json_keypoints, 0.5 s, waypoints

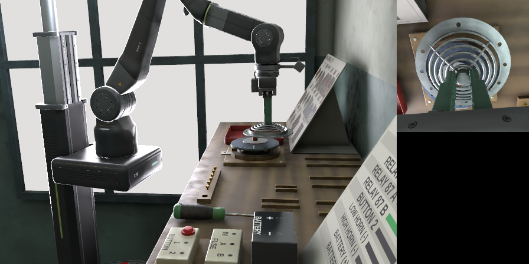R 604 -55 121, 1 0 -100, 23 -97 0, 17. Base. Camera 893 -1253 378, -38 90 -23, 93 38 -4
{"arm": {"points": [603.2, -55.1, 240.9, 600.0, -37.1, 120.9, 608.3, -72.7, 120.9]}, "base": [0.0, 0.0, 0.000]}

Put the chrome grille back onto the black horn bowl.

{"arm": {"points": [563.4, -50.5, 232.9, 559.8, -35.4, 112.9, 566.7, -64.6, 112.8]}, "base": [-0.2, -0.4, 0.000]}
